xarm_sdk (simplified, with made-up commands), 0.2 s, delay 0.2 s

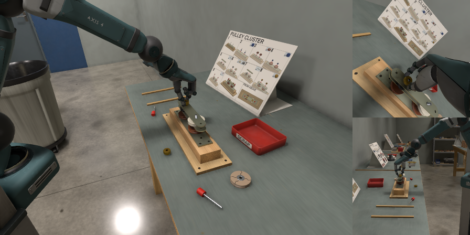R 411 -458 129, 0 0 -100, 59 -81 0, 3, tips 2 34 124, 26 59 125, 6 45 69. Base. Camera -323 -593 505, 84 20 -51, 19 -98 -7
arm.set_servo_cartesian([411.2, -457.7, 129.0, 180.0, 0.0, 36.1])
arm.set_gripper_position(23)
arm.move_thumb(2.2, 34.3, 124.3)
arm.move_index(26.2, 58.8, 125.2)
arm.move_middle(6.3, 44.9, 68.9)
base.move(0.0, 0.0, 0.0)

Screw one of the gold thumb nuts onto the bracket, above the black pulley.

arm.set_servo_cartesian([410.6, -458.0, 129.0, 180.0, 0.0, 36.0])
arm.set_gripper_position(0)
arm.move_thumb(18.5, 45.1, 120.6)
arm.move_index(18.9, 49.3, 121.1)
arm.move_middle(6.3, 44.8, 68.1)
